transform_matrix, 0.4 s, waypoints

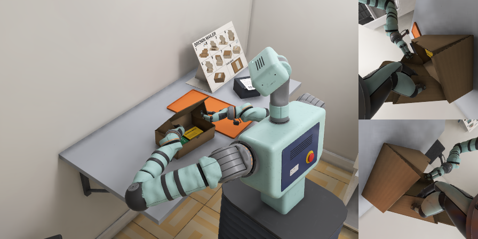R 505 -109 116, 99 14 -8, -14 99 1, 0, tips 14 35 102, 18 44 104, 3 44 103. L 509 91 118, 91 -17 -37, 16 99 -6, 0, tips 15 -35 103, 17 -45 104, 4 -42 103. Base. Camera -446 940 1098, 59 -56 -59, -68 -73 0
right matrix: -0.085 -0.142 0.986 0.505 0.002 0.990 0.143 -0.109 -0.996 0.014 -0.084 0.116; gripper: 0.000; thumb: 0.014 0.035 0.102; index: 0.018 0.044 0.104; middle: 0.003 0.044 0.103
left matrix: -0.375 0.161 0.913 0.509 0.008 0.985 -0.170 0.091 -0.927 -0.057 -0.370 0.118; gripper: 0.000; thumb: 0.015 -0.035 0.103; index: 0.017 -0.045 0.104; middle: 0.004 -0.042 0.103
base: 0.000 0.000 0.000

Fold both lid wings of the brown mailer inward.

right matrix: -0.084 -0.142 0.986 0.505 0.002 0.990 0.143 -0.109 -0.996 0.014 -0.083 0.116; thumb: 0.015 0.058 0.090; index: 0.016 0.026 0.094; middle: 0.004 0.038 0.099
left matrix: -0.370 0.178 0.912 0.506 0.008 0.982 -0.188 0.097 -0.929 -0.062 -0.365 0.117; thumb: 0.015 -0.033 0.103; index: 0.018 -0.046 0.104; middle: 0.003 -0.043 0.103
